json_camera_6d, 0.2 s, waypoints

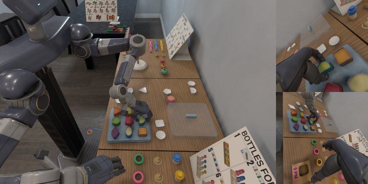R -116 274 510, 2 73 68, 68 -51 53, 96, tips 15 -12 123, 21 106 124, 4 106 125, -13 107 122, -28 104 102. L 23 155 888, 1 72 69, -100 4 -3, 39, tips 15 -19 124, 23 -74 126, 7 -74 125, -10 -40 63, -21 -39 57. Camera 759, -2 -73 -68
{"right": {"position": [-0.116, 0.274, 0.510], "rotation": [-0.730, -0.457, 0.509, 0.683, -0.506, 0.526], "gripper": 0.096, "thumb": [0.015, -0.012, 0.123], "index": [0.021, 0.106, 0.124], "middle": [0.004, 0.106, 0.125], "ring": [-0.013, 0.107, 0.122], "little": [-0.028, 0.104, 0.102]}, "left": {"position": [0.023, 0.155, 0.888], "rotation": [0.049, 0.689, -0.723, -0.999, 0.043, -0.027], "gripper": 0.039, "thumb": [0.015, -0.019, 0.124], "index": [0.023, -0.074, 0.126], "middle": [0.007, -0.074, 0.125], "ring": [-0.010, -0.040, 0.063], "little": [-0.021, -0.039, 0.057]}}

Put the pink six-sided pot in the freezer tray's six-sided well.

{"right": {"position": [-0.117, 0.273, 0.510], "rotation": [-0.735, -0.451, 0.506, 0.677, -0.505, 0.534], "gripper": 0.096, "thumb": [0.015, -0.012, 0.123], "index": [0.021, 0.106, 0.124], "middle": [0.004, 0.106, 0.125], "ring": [-0.013, 0.107, 0.122], "little": [-0.028, 0.104, 0.102]}, "left": {"position": [0.023, 0.152, 0.885], "rotation": [0.049, 0.689, -0.723, -0.999, 0.043, -0.027], "gripper": 0.040, "thumb": [0.016, -0.020, 0.124], "index": [0.023, -0.074, 0.126], "middle": [0.007, -0.074, 0.125], "ring": [-0.010, -0.040, 0.066], "little": [-0.021, -0.039, 0.059]}}
